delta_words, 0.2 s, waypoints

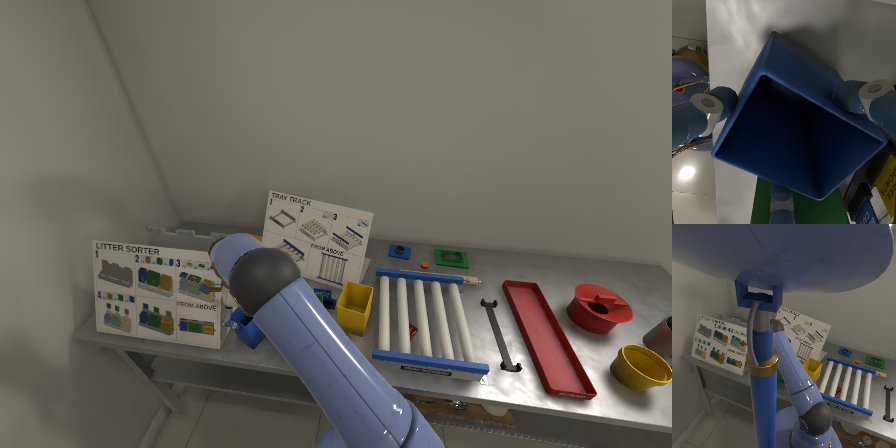R -263 712 484, 0 100 0, 50 0 87, 73, tips 0 -42 146, 40 20 147, -41 22 146. Base. Camera 828, 0 61 79, 100 0 0

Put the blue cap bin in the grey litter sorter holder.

R right 0 close 16t500508498i481494496m519493496
